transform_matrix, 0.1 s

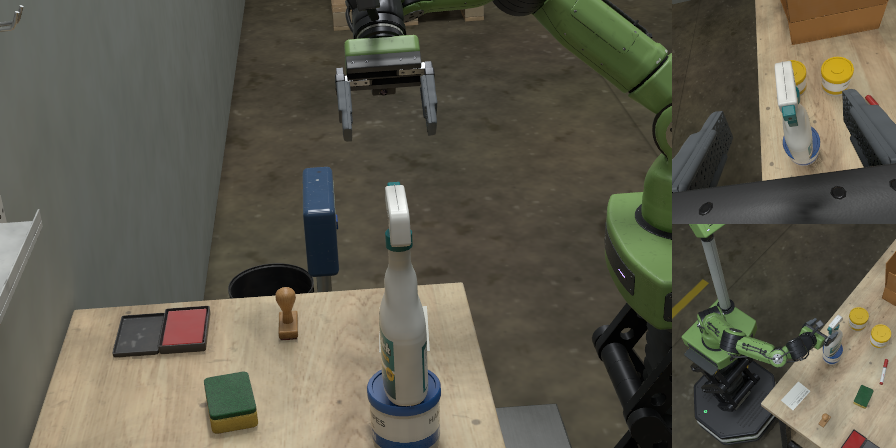R 478 203 418, 0 84 -54, 100 0 0, 94. Camera 551 1498 964, 0 -89 -47, -100 3 -6
matrix: -0.001 1.000 -0.003 0.478 0.539 0.003 0.842 0.203 0.842 -0.001 -0.539 0.418; gripper: 0.094

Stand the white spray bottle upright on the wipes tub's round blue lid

done
